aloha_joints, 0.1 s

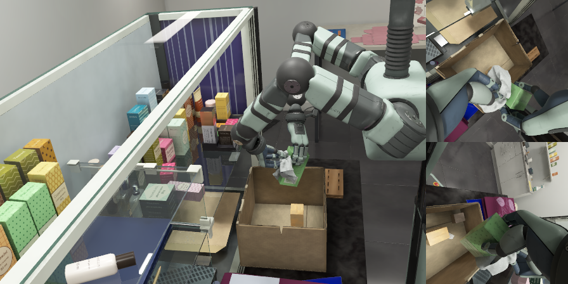R joints 118 32 65 132 32 -5 -106, 339 -6 360, 28 3 -96, -39 92 -8, 38, tips 15 13 105, 18 64 105, 3 64 105, -10 63 103. L joints 129 4 16 98 -26 -53 38, 376 15 378, -87 -37 -32, -42 23 88, 0, tips 8 -39 103, 18 -40 105, 3 -46 109, -10 -38 102. Torso joints 824. Base. Camera 269 1230 1093, 24 -85 -46, -97 -21 -11
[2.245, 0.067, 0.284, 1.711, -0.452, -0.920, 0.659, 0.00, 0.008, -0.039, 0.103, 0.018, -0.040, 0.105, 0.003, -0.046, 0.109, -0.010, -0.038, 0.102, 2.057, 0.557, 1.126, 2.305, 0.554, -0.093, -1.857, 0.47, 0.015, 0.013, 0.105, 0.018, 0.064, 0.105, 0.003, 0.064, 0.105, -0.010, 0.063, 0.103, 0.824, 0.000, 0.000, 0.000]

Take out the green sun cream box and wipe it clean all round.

[2.242, 0.070, 0.285, 1.701, -0.453, -0.931, 0.660, 0.00, 0.016, -0.064, 0.089, 0.015, -0.024, 0.096, 0.004, -0.029, 0.099, -0.010, -0.038, 0.102, 2.059, 0.558, 1.128, 2.304, 0.553, -0.091, -1.856, 0.29, 0.016, 0.047, 0.094, 0.017, 0.046, 0.101, 0.003, 0.053, 0.102, -0.010, 0.059, 0.102, 0.824, 0.000, 0.000, 0.000]
